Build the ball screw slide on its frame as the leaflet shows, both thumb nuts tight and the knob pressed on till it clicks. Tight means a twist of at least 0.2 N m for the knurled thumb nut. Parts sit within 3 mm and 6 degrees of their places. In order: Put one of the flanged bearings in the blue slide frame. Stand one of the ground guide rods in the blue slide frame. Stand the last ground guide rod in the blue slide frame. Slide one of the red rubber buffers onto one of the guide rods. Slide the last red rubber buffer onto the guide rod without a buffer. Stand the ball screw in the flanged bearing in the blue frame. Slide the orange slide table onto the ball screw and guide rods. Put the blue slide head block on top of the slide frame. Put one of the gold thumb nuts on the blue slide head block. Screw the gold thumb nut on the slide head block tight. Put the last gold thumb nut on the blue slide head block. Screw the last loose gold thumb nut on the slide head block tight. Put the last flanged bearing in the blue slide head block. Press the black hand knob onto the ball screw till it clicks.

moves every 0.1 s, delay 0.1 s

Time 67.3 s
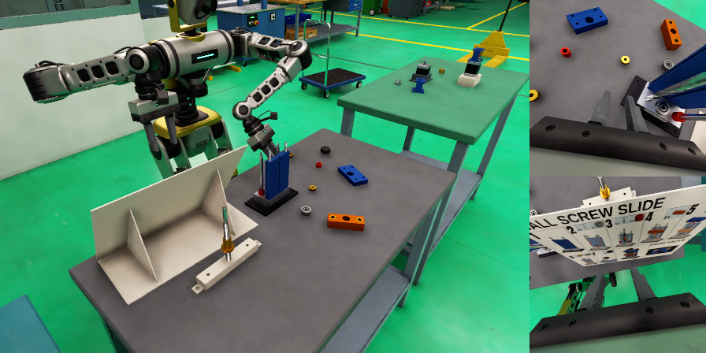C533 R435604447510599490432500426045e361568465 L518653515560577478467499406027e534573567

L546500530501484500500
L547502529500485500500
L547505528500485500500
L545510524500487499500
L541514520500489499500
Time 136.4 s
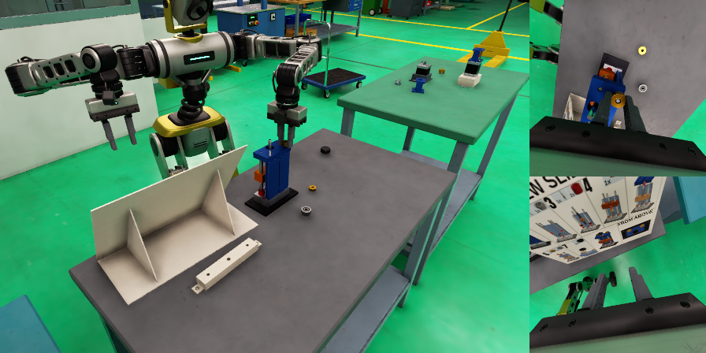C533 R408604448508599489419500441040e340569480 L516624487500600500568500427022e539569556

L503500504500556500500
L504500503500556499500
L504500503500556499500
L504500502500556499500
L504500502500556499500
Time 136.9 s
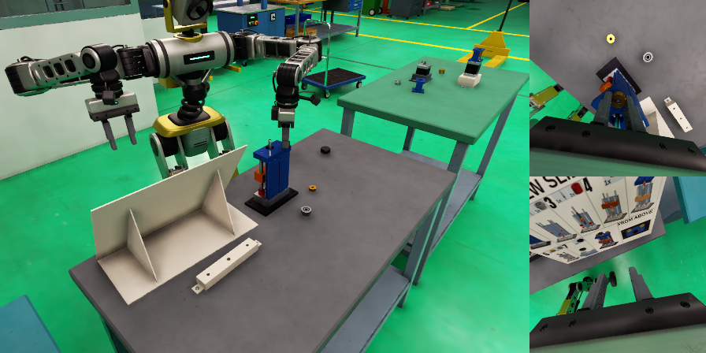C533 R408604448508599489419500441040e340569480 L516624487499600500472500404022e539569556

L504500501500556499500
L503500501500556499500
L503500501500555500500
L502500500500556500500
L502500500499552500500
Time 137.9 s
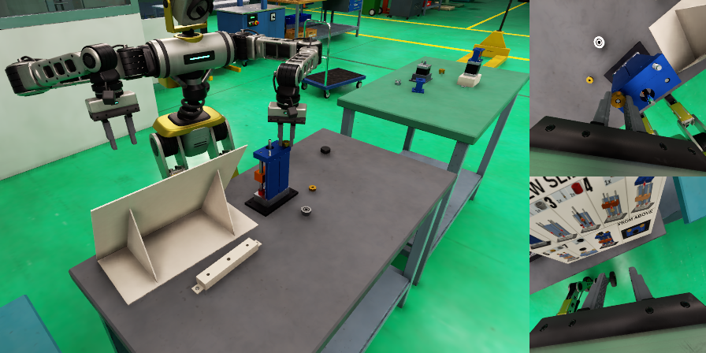C533 R409603448508599489419500441040e340569480 L517624487499600500401499515022e539571556

L501500500500492500511
L500500500500482500500
L499500500500465500500
L499500500500449500500
L500500500500441500500e500495500
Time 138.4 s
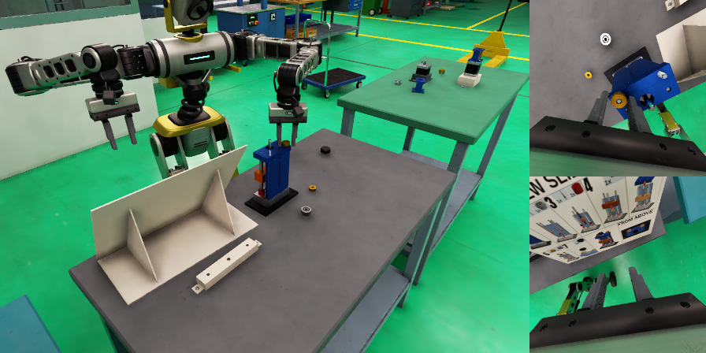C533 R409603448508599489419500441040e340569480 L517624487499600500403499477033e539571556

L500499500500439500500
L500499499500439500500
L500500500500440500500
L500500500500440500500
L500500500500439500500
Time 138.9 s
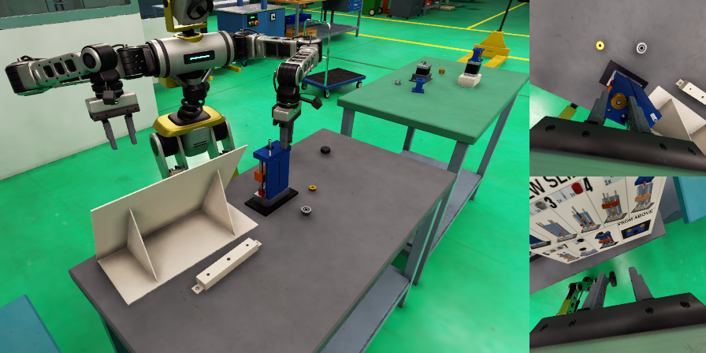C533 R409603448508599489419500441040e340569480 L517624487500600500478500402033e539569556

L500500500500439500500
L500500500500440500500
L500500500500440500500
L500500500500439500500e499495499
L500500500500439500500
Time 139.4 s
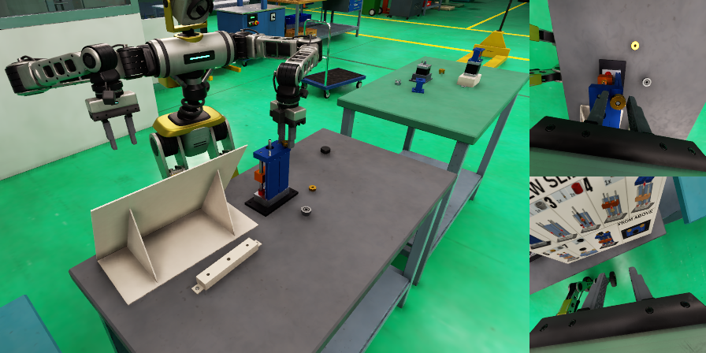C533 R409603448508599489419500441040e340569480 L517624487500600500578500437033e539568556

L500500500500440500500
L500500500500440500500
L500500500500439500500
L500500500500439500500
L500500501501440500500
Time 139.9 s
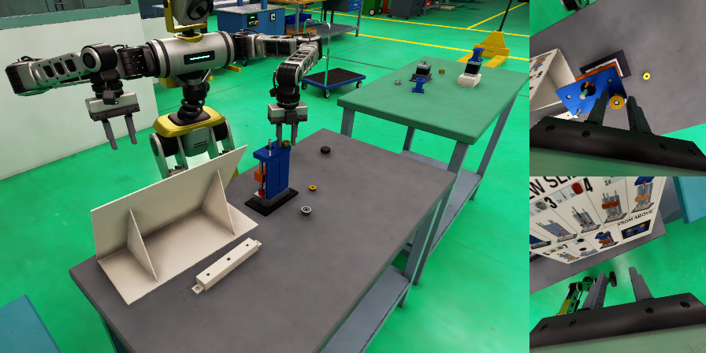C533 R409603448508599489419500441040e340569480 L517624487500600500590500543033e539567556

L500500500501440500500
L500500500500439500500e499495499
L500500500500439499500
L500500500500440500500
L500500500500440500500
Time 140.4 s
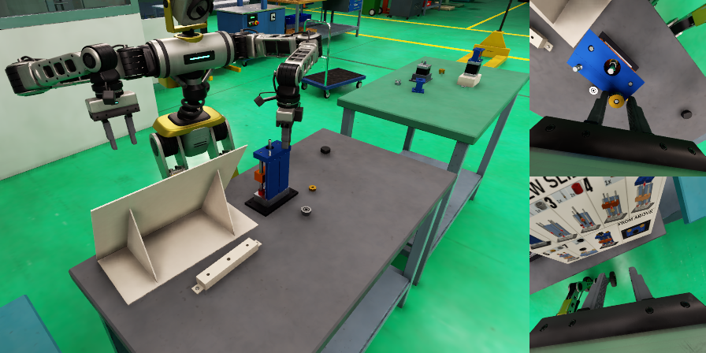C533 R409603448508599489419500441040e340569480 L517624487500600501501499600033e538565556

L501500500500443500500
L500500500500464500500
L500500500500487500500
hold
L500500500500500500500
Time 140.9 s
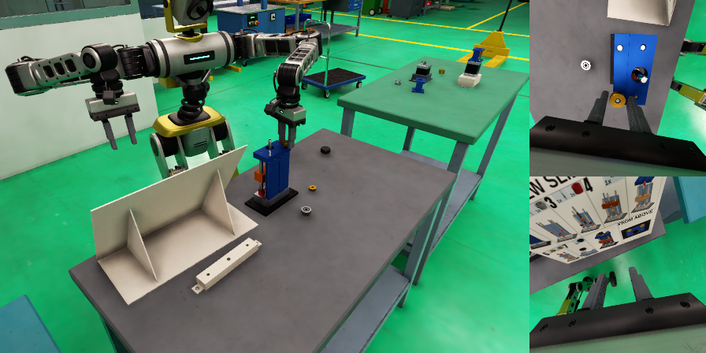C533 R409603448508599489419500441040e340569480 L517624487500600500440500580033e538564556

hold
L500500500500501500479
L500500500500508500500
L500500500500518500500
L499500501500536500500
L499500501500551500500
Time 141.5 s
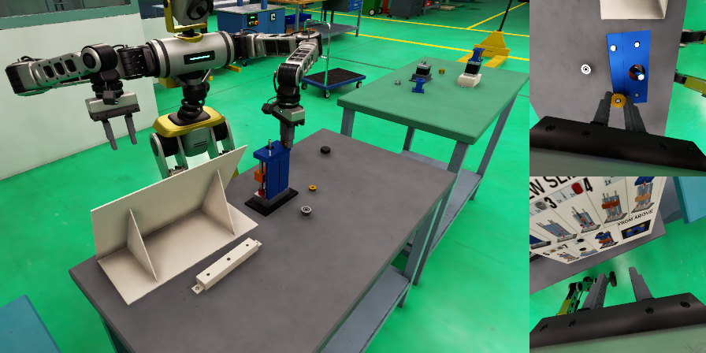C533 R409603448508599489419500441040e340569480 L517624487500600500465500594022e539565556

L499500501500559500500
L499500502500561500500
L499500502500561500500
L499500503501561500500e500500500
L499500503501561500500
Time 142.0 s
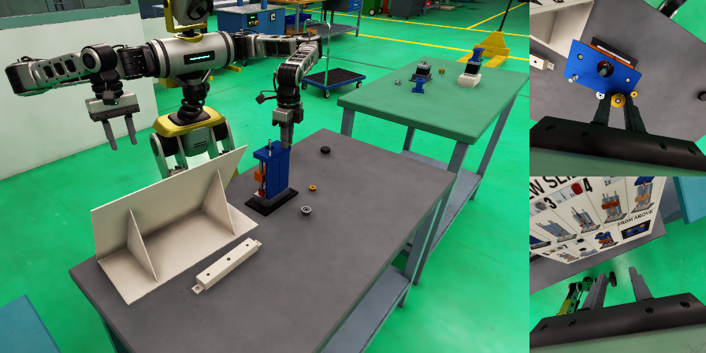C533 R409604447508599489419500441040e340569480 L517624486500600500567500574022e539566556

L500500504501562500500
L500500504501562500500
L501500505501561500500
L501500505501560500500
L502500505501561500500
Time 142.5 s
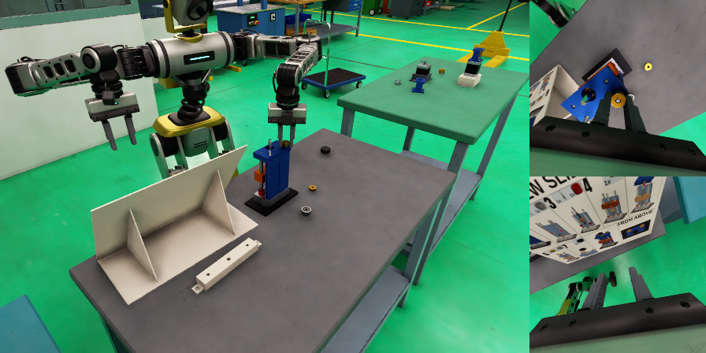C533 R408604447508599489419500441040e340569480 L516624486500600500596500472022e539568556

L503500505501561500500
L503500504501561499500
L503500504500560499500
L503500503500560500500
L504500503500561499500e501499501
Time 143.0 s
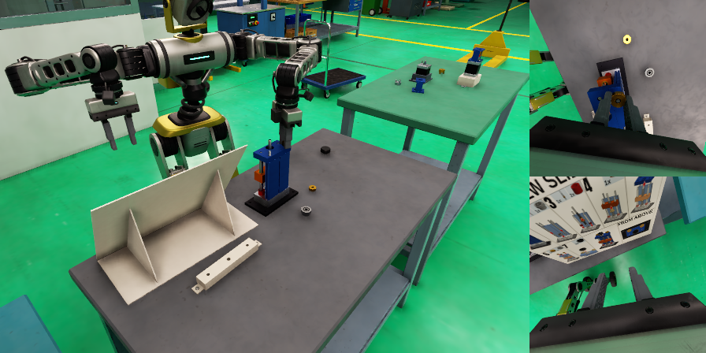C533 R408603448508599489419500441040e340569480 L516624487499600500517500402022e539569556

L504500503500561499500e501499501
L504500502500560499500e501498502
L504500502500560499500e501501501
L504500502500561500500e501502501
L503500501500561500500
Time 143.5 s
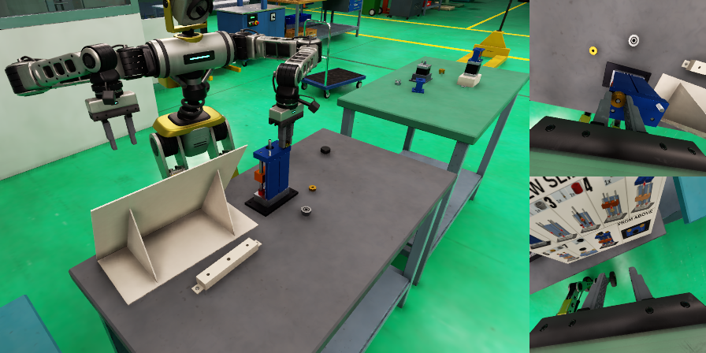C533 R409603448508599489419500441040e340569480 L516625487499600500419499441022e539569556

L503500501500561500500
L503500500500556500500
L502500500500535500500
L501500500499513500500
L501500500
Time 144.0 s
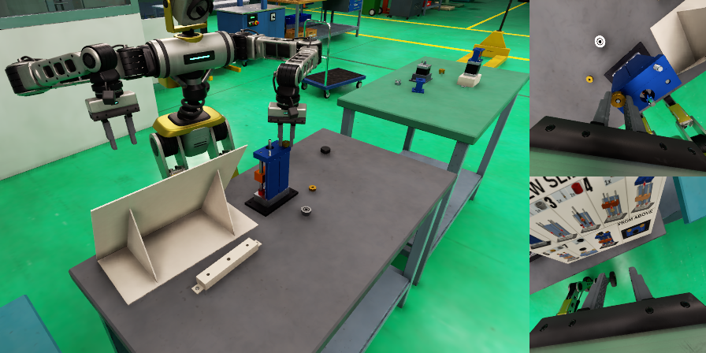C533 R409603448508599489419500441040e340569480 L517625487500600500401499514022e539570556

L501500500500500500500
hold
hold
L501500500500492500514
L501500500500482500511
L500500500500465500500
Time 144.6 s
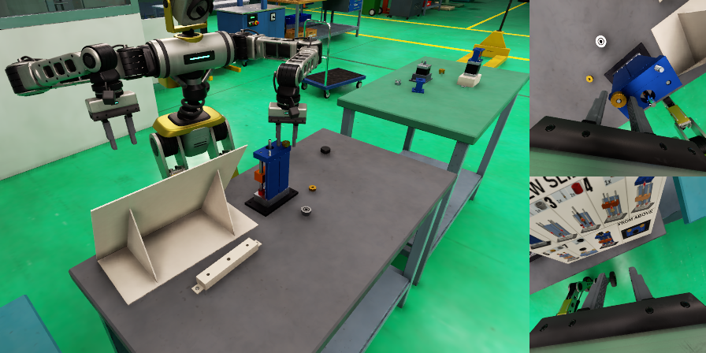C533 R409603448508599489419500441040e340569480 L517625487499600500400499501033e539570556

L499500500500449500500
L499500500500441500500
L500500500500439500500
L500500500500439500500
L500499500500440500500e500496500
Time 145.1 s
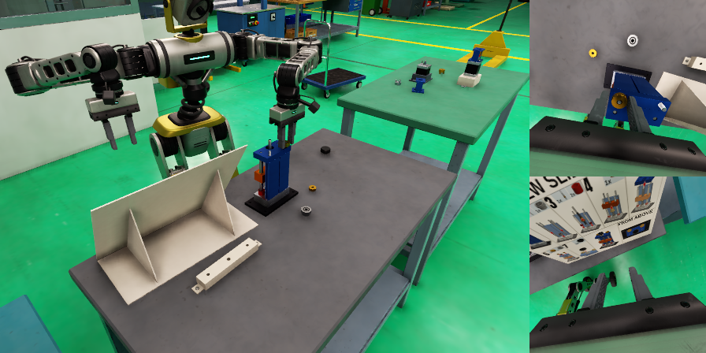C533 R409603448508599489419500441040e340569480 L517625487500600500448500415033e539570556

L500499500500440500500
L500500500500439500500
L500501500500439500500
L500501499500440500500
L499500499500440500500e499495500
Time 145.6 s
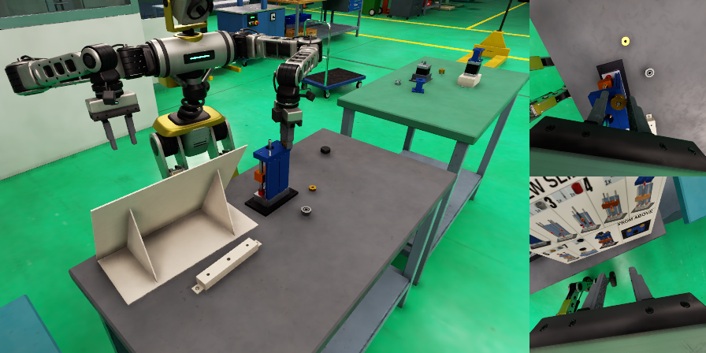C533 R409603448508599489419500441040e340569480 L517625487500600500553500415033e539569556

L499500500500439500500
L500500500500439500500
L500500501500440500500
L500500501500440500500
L500500500500439500500
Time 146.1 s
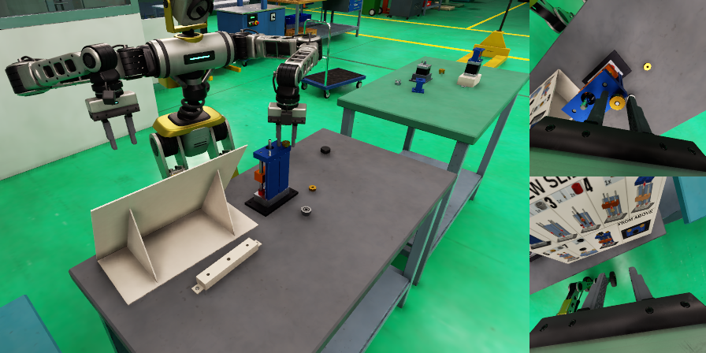C533 R409603448508599489419500441040e340569480 L517625488500600500599500511033e539567556

L500500500500439500500
L500500500500440500500
L500500500500440500500
L501499500500439500500e499495499
L501499500500439500500
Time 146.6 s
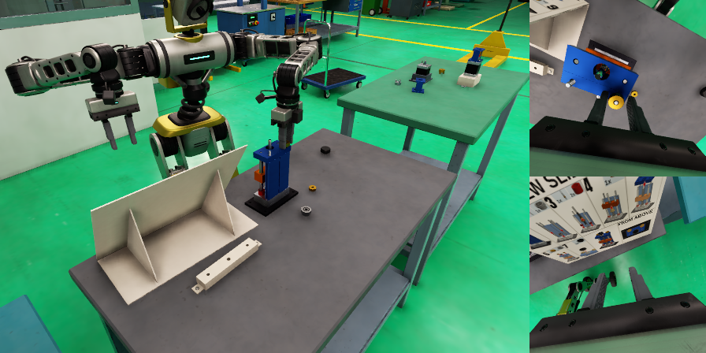C533 R409603448508599489419500441040e340569480 L517625487500600500534500594033e539566556

L500500500500440500500
L500501500501440500500
L500500500501443500500
L500500500500464500500
L500500500500487500500
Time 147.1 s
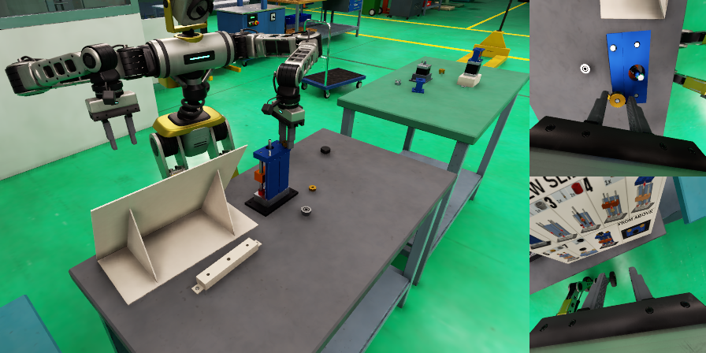C533 R409603448508599489419500441040e340569480 L517625487500600500441499581033e538565556

hold
hold
L500500500500508500479
L500500500500518500500
L500500500500536500500
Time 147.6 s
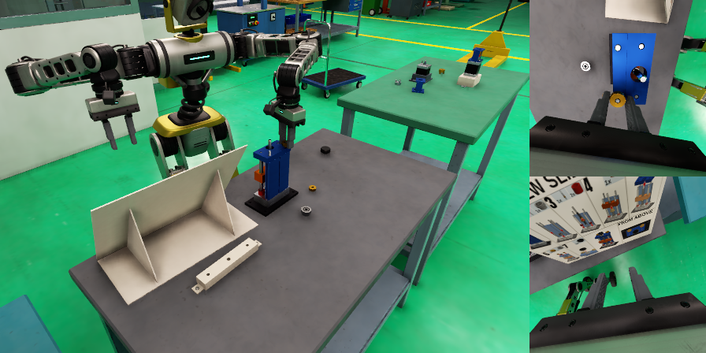C533 R409603448508599489419500441040e340569480 L517625487500600501450499587023e538565556

L499500501500552500500
L499500501500559500500e500499500
L498500502500561500500
L498500502500561500500
L499500503501561501500
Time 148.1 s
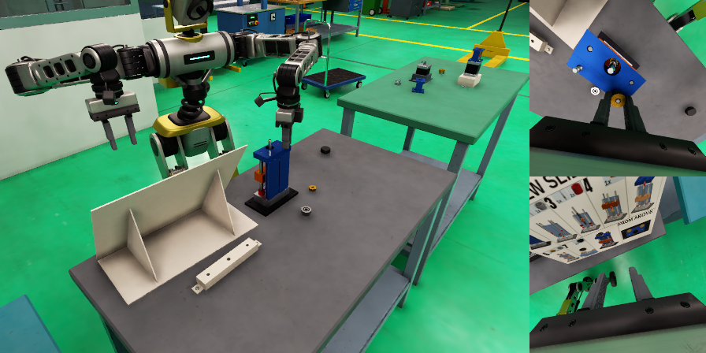C533 R409603447508599489419500441040e340569480 L517625487501600500549500587023e538565556

L499500503501561501500
L499500503501562500500
L499500504501562500500
L500500504501561500500
L500500505501561500500
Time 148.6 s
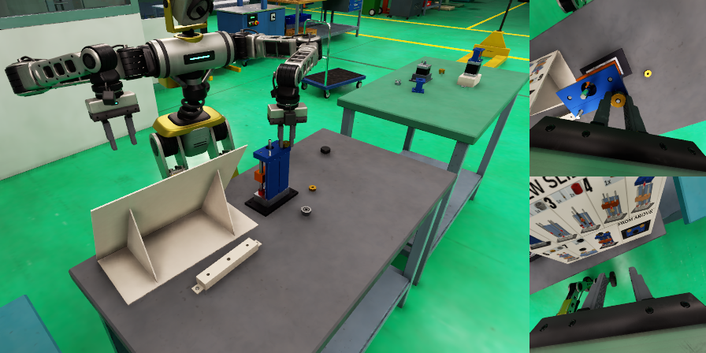C533 R409604447508599489419500441040e340569480 L517625486500600499600500494023e539568556

L501500505501561500500
L501500505501561500500
L502500505501561500500
L502500505501560499500
L503500504500560499500
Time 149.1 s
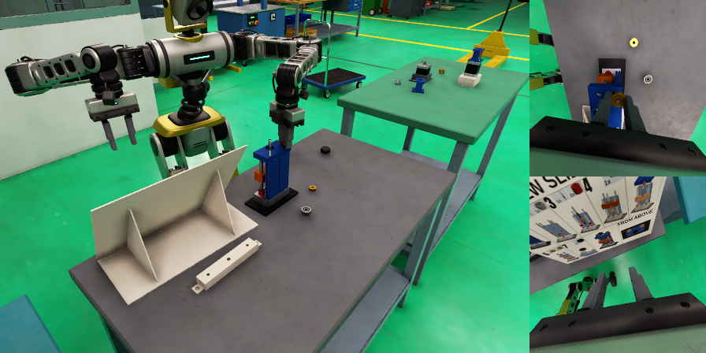C533 R408604447508599489419500441040e340569480 L516625487500600499538500408023e539569556

L503500504500561500500
L503500503500561500500e501499501
L503500502500560500500
L503500502500560499500
L503500501500561499500
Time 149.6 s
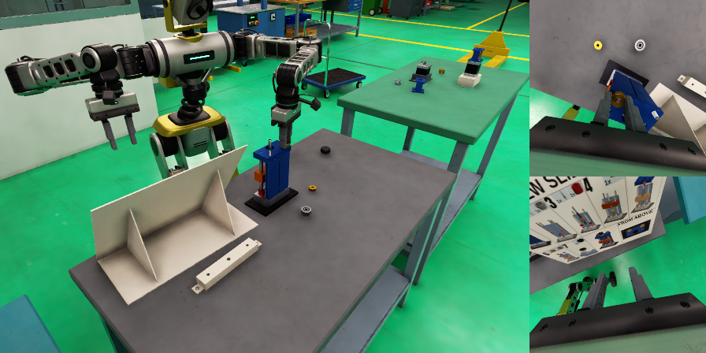C533 R409603448508599489419500441040e340569480 L516625487499600500434499425022e539570556

L503500501500561500500
L502500501500561500500
L502500500500557500500
L501500500500536500500
L501500500500513500500
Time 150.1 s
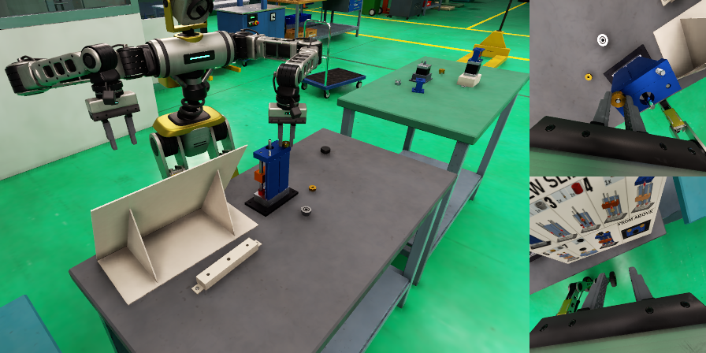C533 R409603448508599489419500441040e340569480 L517625487499600500401499513022e539571556

hold
hold
L500500500500492500515
L500500500500482500511
L500500500500466500500
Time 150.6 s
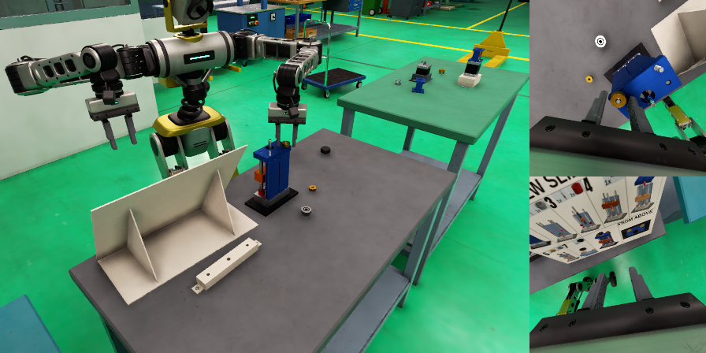C533 R409603448508599489419500441040e340569480 L517625487499600500400499502033e539571556

L500500500500452500500
L500500500500445500500
L500500500500444500500e500496500
L500500500500444500500
L500500500500444500500
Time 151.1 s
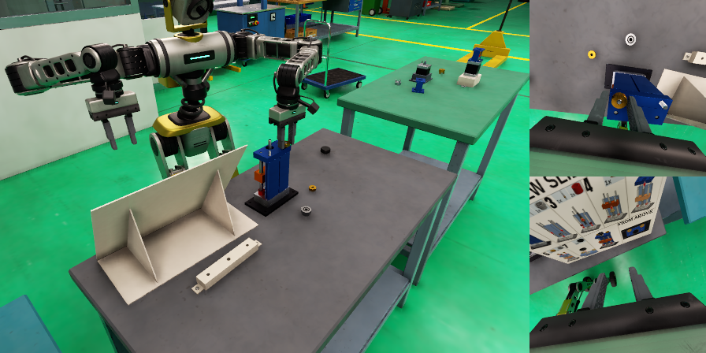C533 R409603448508599489419500441040e340569480 L517625487500600500441500419033e539570556

L500500500500443500500
L500500500500443500500
L500500500500444500500
L500500500500444500500
L500500500500444500500e499494499
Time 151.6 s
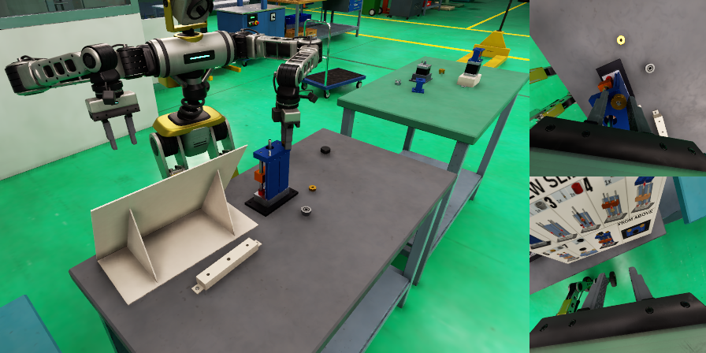C533 R409603448508599489419500441040e340569480 L517625488500600500540500408033e539569556

L500500500500444500500
L500500500500444500500
L500500500500443500500
L500500500500443500500
L500500500500444500500
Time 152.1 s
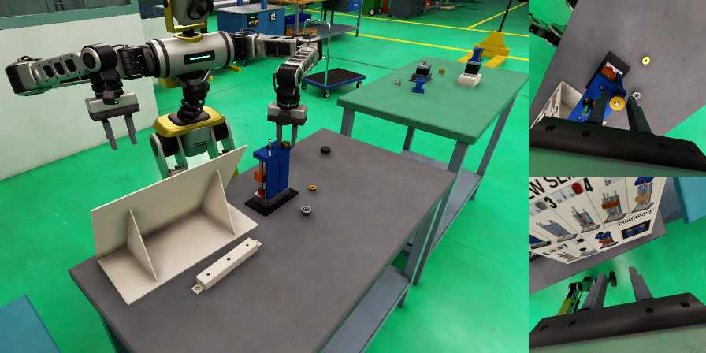C533 R409603448508599489419500441040e340569480 L517625488500600500599500489033e539567556

L500500500500444500500
L500500500500444500500
L500500500500444500500
L500500500501444500500
L500500500501443500500
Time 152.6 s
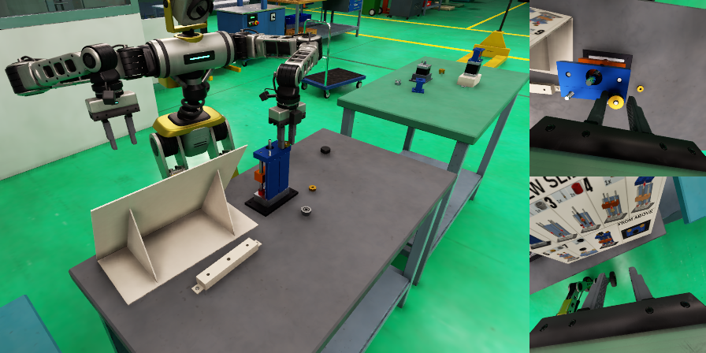C533 R409603448508599489419500441040e340569480 L517625488500600501561500579033e539567556

L500500500500447500500
L500500500500467500500
L500500500500488500500
hold
hold
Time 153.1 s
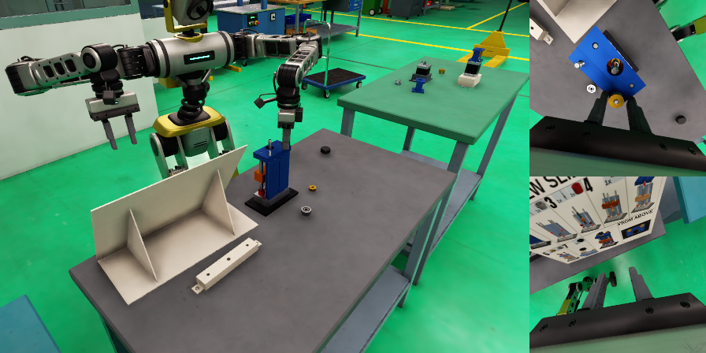C533 R409603448508599489419500441040e340569480 L517625487500600501514499599033e539566556

L500500500500508500479
L500500500500518500500
L500500502501535500500
L501500502500550500500
L500500502500557500500e501499502
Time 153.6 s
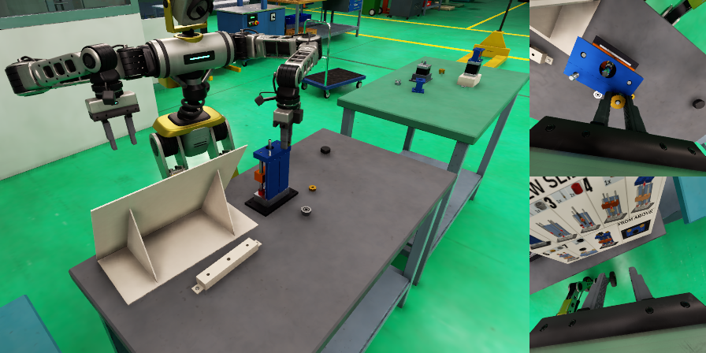C533 R409603448508599489419500441040e340569480 L517625487500600500558500582022e539567556

L501500502500559499500
L501500502500559500500
L501500502500559500500
L501500502500559500500
L501500503500559500500
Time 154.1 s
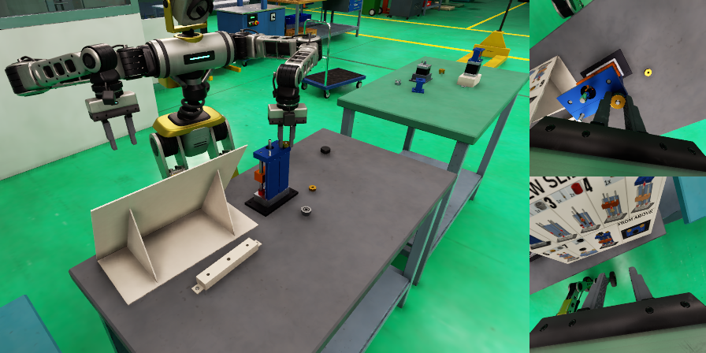C533 R409603448508599489419500441040e340569480 L517625487500600500599500488022e539568556

L501500503500559500500
L501500503500559500500
L501500503500559500500
L501500502500559499500
L501499502500559499500
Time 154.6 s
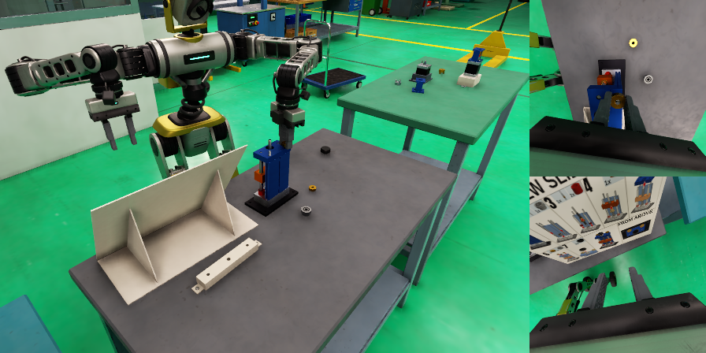C533 R409603448508599489419500441040e340569480 L517625487500600500536500407022e539569556

L501499502500559500500
L501499502500559500500
L501499502500559500500
L501499502500559500500e501498502
L502499502500556500500
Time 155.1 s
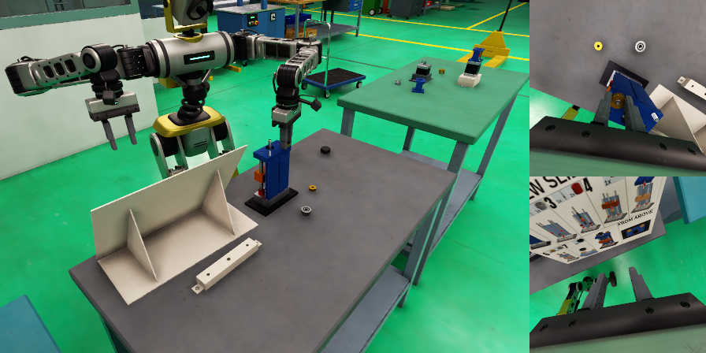C533 R409603448508599489419500441040e340569480 L517625487500600500436500423022e539570556

L502499502500536500500
L502499502500515500500
hold
hold
L501499502501502499519
